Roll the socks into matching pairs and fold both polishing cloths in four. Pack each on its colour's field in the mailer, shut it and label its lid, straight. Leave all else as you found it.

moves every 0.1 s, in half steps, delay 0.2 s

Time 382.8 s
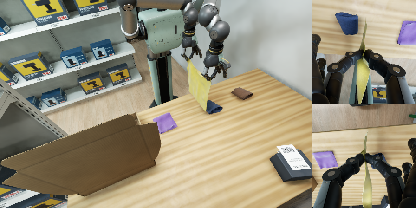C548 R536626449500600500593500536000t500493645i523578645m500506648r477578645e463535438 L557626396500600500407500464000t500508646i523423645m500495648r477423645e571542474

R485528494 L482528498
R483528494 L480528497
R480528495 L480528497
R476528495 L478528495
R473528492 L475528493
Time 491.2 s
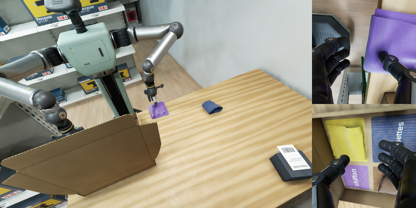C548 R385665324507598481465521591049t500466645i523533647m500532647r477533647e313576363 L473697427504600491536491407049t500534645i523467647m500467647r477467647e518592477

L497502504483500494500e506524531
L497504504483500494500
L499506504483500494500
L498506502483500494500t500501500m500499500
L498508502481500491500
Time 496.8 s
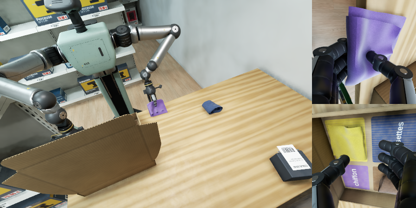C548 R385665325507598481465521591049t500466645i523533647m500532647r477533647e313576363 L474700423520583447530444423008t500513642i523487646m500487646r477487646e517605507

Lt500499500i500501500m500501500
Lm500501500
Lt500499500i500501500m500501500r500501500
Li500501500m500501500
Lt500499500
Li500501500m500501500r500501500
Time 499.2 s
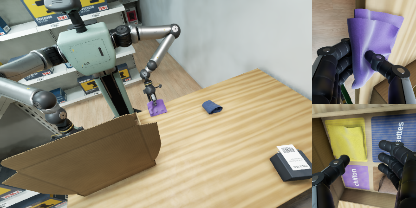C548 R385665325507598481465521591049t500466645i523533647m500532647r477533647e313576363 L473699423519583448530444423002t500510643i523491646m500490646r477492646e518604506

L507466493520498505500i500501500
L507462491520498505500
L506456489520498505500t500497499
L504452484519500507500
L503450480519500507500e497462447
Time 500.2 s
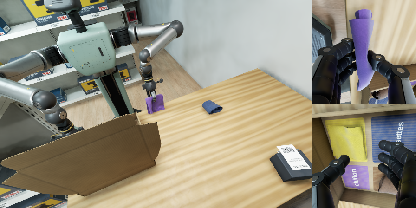C548 R385665324507598481465521591049t500466645i523533647m500532647r477533647e313576363 L475677415509597476534475410001t500510643i523492646m500490646r477492646e519589480

L493456465502502500500e485444462
L495474477
L497490494
hold
hold
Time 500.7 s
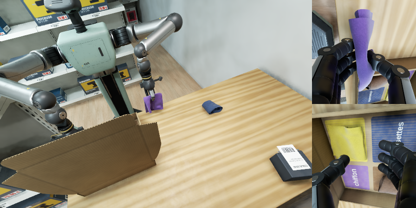C548 R385665324507598481465521591049t500466645i523533647m500532647r477533647e313576363 L474668408508597479535478409001t500510643i523492646m500490646r477492646e516579474

hold
hold
hold
hold
hold
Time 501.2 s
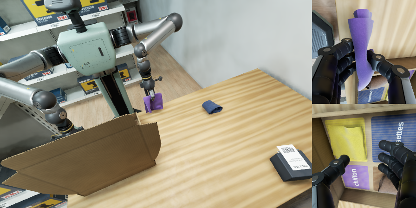C548 R385665325507598481465521591049t500466645i523533647m500532647r477533647e313576363 L474668408508597479535478409001t500510643i523492646m500490646r477492646e516579474

hold
hold
hold
hold
hold
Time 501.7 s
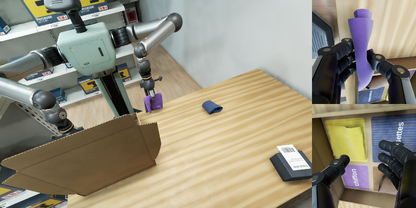C548 R385665324507598481465521591049t500466645i523533647m500532647r477533647e313576363 L474668408508597479535478409001t500510643i523492646m500490646r477492646e516579474

hold
hold
hold
hold
hold
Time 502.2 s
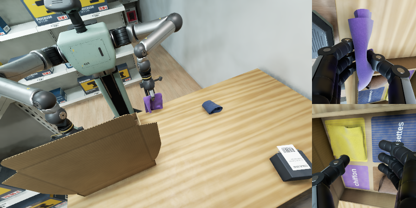C548 R385665324507598481465521591049t500466645i523533647m500532647r477533647e313576363 L474668408508597479535478409001t500510643i523492646m500490646r477492646e516579474

hold
hold
hold
L494480481502500500500e489472476
L489464460e481456459
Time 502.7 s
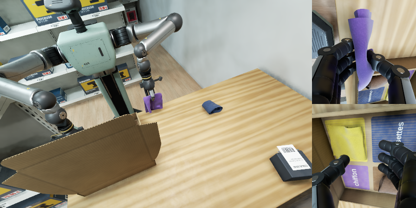C548 R385665324507598481465521591049t500466645i523533647m500532647r477533647e313576363 L474668408508597479535478409001t500510643i523492646m500490646r477492646e516579474

L486458450e478458455
L484462452e475458456
L482464449498500500500e471452458
L480470449494500499500
L478470449494500497500
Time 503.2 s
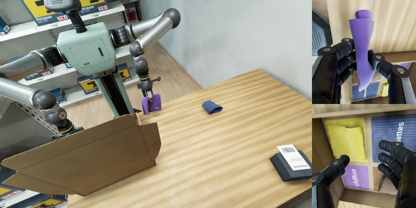C548 R385665324507598481465521591049t500466645i523533647m500532647r477533647e313576363 L471659397508598480535478409001t500510643i523492646m500490646r477492646e510567463

L474472448494500497500
L471474444492500497500
L471478444492500497500
L471484444492500497500
L471490444
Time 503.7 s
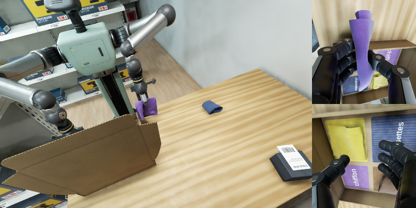C548 R385665324507598481465521591049t500466645i523533647m500532647r477533647e313576363 L465652381510596475534473410001t500510643i523492646m500490646r477492646e503562451

L471496444496500499500e462494449
L471500442
L469500442
L467498443
L467498441
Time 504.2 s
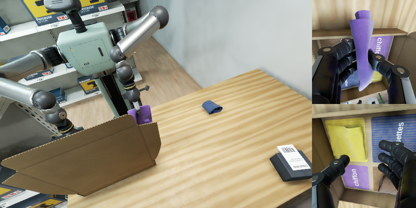C548 R385665324507598481465521591049t500466645i523533647m500532647r477533647e313576363 L458651367511595472534470411001t500510643i523492646m500490646r477492646e495560441

L469498444
L473498446
L478498449
L482496449
L484498452
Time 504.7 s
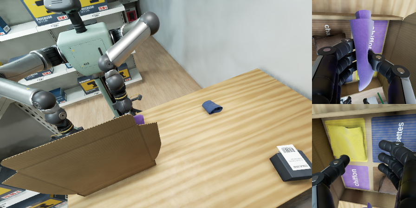C548 R385665324507598481465521591049t500466645i523533647m500532647r477533647e313576363 L449651349511595472534470411001t500510643i523492646m500490646r477492646e481562426

L490502456
L495506459500500500500
L497512459
L495520461502500500500
L497526463
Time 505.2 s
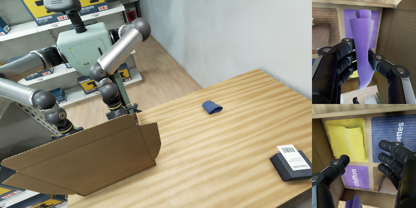C548 R385665324507598481465521591049t500466645i523533647m500532647r477533647e313576363 L446652336511595472534470411001t500510643i523492646m500490646r477492646e471565418

L500532466
L504534468500500502500
L506534471
L508532473500500500500
L505528476
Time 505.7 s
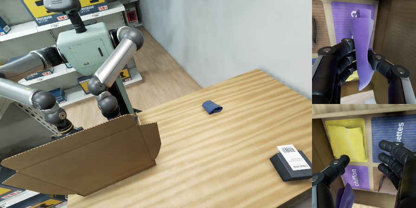C548 R385665324507598481465521591049t500466645i523533647m500532647r477533647e313576363 L445659326510596474534472410001t500510643i523492646m500490646r477492646e464572412

L502516486500500500500
hold
hold
hold
hold
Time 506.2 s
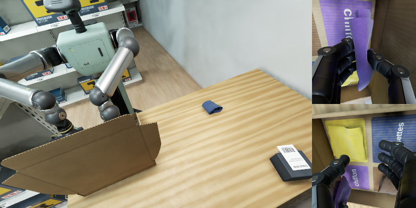C548 R385665324507598481465521591049t500466645i523533647m500532647r477533647e313576363 L446666320510596475534473410001t500510643i523492646m500490646r477492646e459577409

hold
L501498504
L503500504
hold
hold
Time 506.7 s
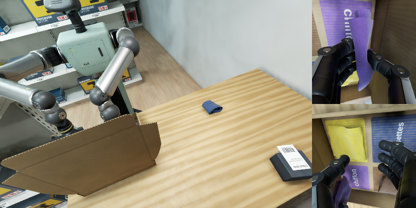C548 R385665324507598481465521591049t500466645i523533647m500532647r477533647e313576363 L446665321510596474534472410001t500510643i523492646m500490646r477492646e459577409

hold
hold
hold
L502504498502500500500
L505512493
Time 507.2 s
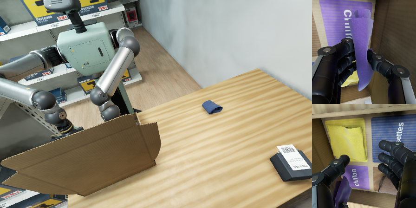C548 R385665324507598481465521591049t500466645i523533647m500532647r477533647e313576363 L447666321510596474534472410001t500510643i523492646m500490646r477492646e459577409

L505516493504500503500
L503516496504500503500
L499518504
L496520512
L495518520500500500500
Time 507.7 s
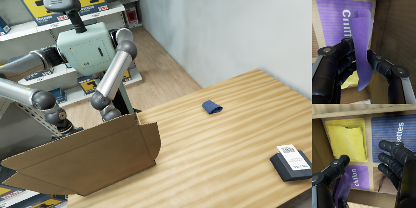C548 R385665324507598481465521591049t500466645i523533647m500532647r477533647e313576363 L447669319509597477535475409001t500510643i523492646m500490646r477492646e455581407

L493518525
L492516527498500500500
L490516527496500499500
L490514529496500499500
L492514531496500497500
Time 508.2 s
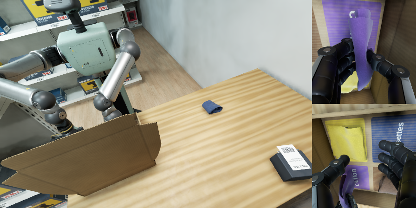C548 R385665324507598481465521591049t500466645i523533647m500532647r477533647e313576363 L445675324509597476535475410001t500510643i523492646m500490646r477492646e461582409

L492516529496500497500
L492516527496500499500
L491518525496500499500
L491520523494500497500
L491520523494500497500
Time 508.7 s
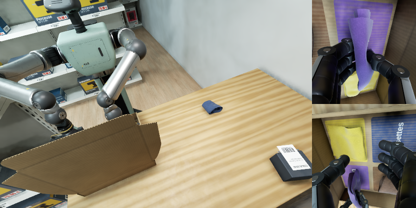C548 R385665324507598481465521591049t500466645i523533647m500532647r477533647e313576363 L443680330511596473534471411001t500510643i523492646m500490646r477492646e468583411

L495518522494500497500
L498518518494500499500
L496518516494500499500
L496516514494500497500
L496518514494500497500
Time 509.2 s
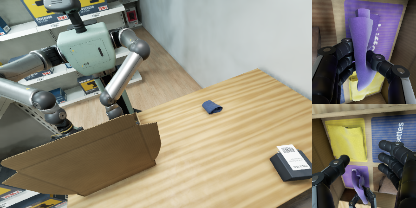C548 R385665324507598481465521591049t500466645i523533647m500532647r477533647e313576363 L441686335512594468534466412001t500510643i523492646m500490646r477492646e471585413

L497516508
L500514502496500499500
L502512498494500497500
L504514497492500497500
L503516496492500497500
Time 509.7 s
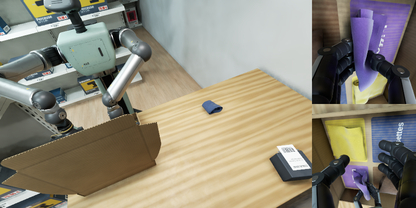C548 R385665324507598481465521591049t500466645i523533647m500532647r477533647e313576363 L440690336514592464533461414001t500510643i523492646m500490646r477492646e472588413

L503516496494500497500
L505514493494500499500
L505514491496500499500
L506512489
L503508490498500500500
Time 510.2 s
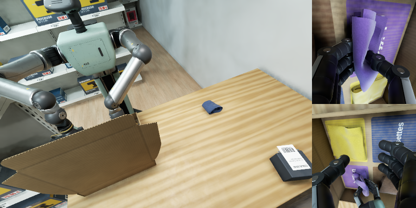C548 R385665324507598481465521591049t500466645i523533647m500532647r477533647e313576363 L441695334516590459532456416001t500510643i523492646m500490646r477492646e471591412

L503508496
hold
hold
hold
hold
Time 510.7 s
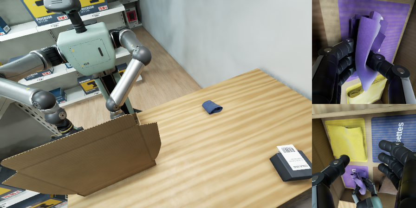C548 R385665324507598481465521591049t500466645i523533647m500532647r477533647e313576363 L442696332516589458532455417001t500510644i523493645m500491646r477493645e471592412

hold
L497488504
L497476506502500500500
L499468504504500501500e494476499
L501462504r500501500
L499458504502500502500i500501500
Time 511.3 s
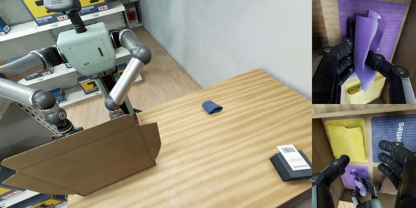C548 R385665324507598481465521591049t500466645i523533647m500532647r477533647e313576363 L442692332516590459532456416002t500510644i523492646m500490646r477492646e471589412

L500458502504500503500
L503456496502500500500
L505456493498500500500
L508456489
L508454483498500498500
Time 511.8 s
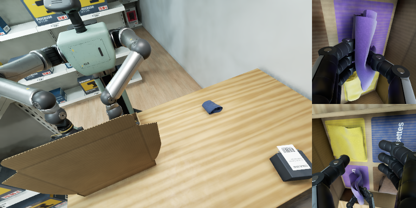C548 R385665324507598481465521591049t500466645i523533647m500532647r477533647e313576363 L442682332515590460532457416002t500510644i523493646m500490646r477493646e471584413

L509456479496500497500
L509458479
L511460477494500497500
L511460477492500497500
L511468475494500497500
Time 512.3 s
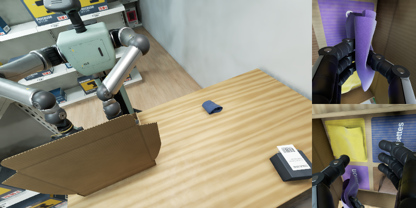C548 R385665324507598481465521591049t500466645i523533647m500532647r477533647e313576363 L445670325517589457532454417002t500510644i523493646m500490646r477493646e470577414

L512478473494500499500
L512488471494500499500
L514496474
L511504475496500497500
L511506475
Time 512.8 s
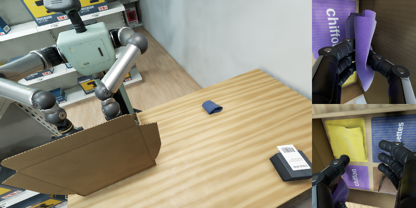C548 R385665324507598481465521591049t500466645i523533647m500532647r477533647e313576363 L448665318518587453531450419002t500510644i523493646m500490646r477493646e469576413

L506504487
hold
hold
hold
L502498502
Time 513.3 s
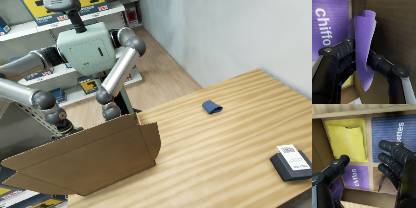C548 R385665324507598481465521591049t500466645i523533647m500532647r477533647e313576363 L449666313519586452531449420002t500510644i523493646m500490646r477493646e466579411

hold
hold
hold
hold
hold
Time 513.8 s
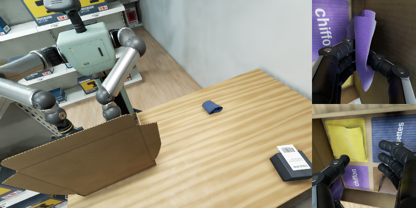C548 R385665324507598481465521591049t500466645i523533647m500532647r477533647e313576363 L449666313519586452531449420002t500510644i523493646m500490646r477493646e466579411

hold
hold
hold
hold
hold
